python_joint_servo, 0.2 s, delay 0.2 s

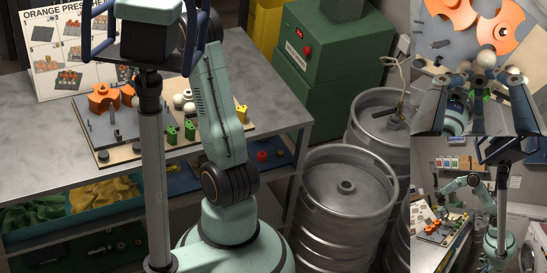R joints -6 20 94 -1 58 96, 492 48 148, -1 0 -100, 0 -100 0, 24, tips 0 -19 146, 18 11 146, -17 10 146. Torso joints 279. Base. Camera -1016 544 1444, 66 -31 -69, -39 -92 4
arm.servo_j([-0.097, 0.347, 1.648, -0.013, 1.020, 1.672])
arm.gripper.move(0.024)
arm.move_thumb(0.000, -0.019, 0.146)
arm.move_index(0.018, 0.011, 0.146)
arm.move_middle(-0.017, 0.010, 0.146)
torso.move(0.279)
base.move(0.000, 0.000, 0.000)

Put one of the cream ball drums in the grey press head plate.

arm.servo_j([-0.095, 0.391, 1.690, -0.014, 0.932, 1.671])
arm.gripper.move(0.009)
arm.move_thumb(0.000, -0.007, 0.141)
arm.move_index(0.004, 0.002, 0.139)
arm.move_middle(-0.001, -0.001, 0.137)
